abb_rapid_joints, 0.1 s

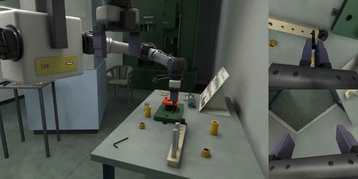R joints 107 33 -87 99 106 -100 86, 504 -125 1258, 0 0 -100, 30 95 0, 94. L joints 72 64 -83 104 80 -83 57, 489 370 997, 0 0 -100, -28 96 0, 11. Torso joints 412. Base. Camera 791 -517 1288, -50 82 -26, 85 52 1
T_ROB_R: MoveAbsJ [106.8,32.8,-86.7,99.3,106.1,-99.7,85.5], vmax, fine, tool0;
T_ROB_R: g_MoveTo 94.0;
T_ROB_L: MoveAbsJ [72.2,63.9,-83.0,104.3,80.5,-83.1,56.5], vmax, fine, tool0;
T_ROB_L: g_MoveTo 10.7;
Set_torso [411.6];
Set_base [0.0,0.0,0.0];

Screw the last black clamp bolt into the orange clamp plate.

T_ROB_L: MoveAbsJ [70.8,71.5,-82.0,107.5,81.2,-82.4,59.4], vmax, fine, tool0;
T_ROB_L: g_MoveTo 0.0;
Set_base [0.1,0.0,0.0];
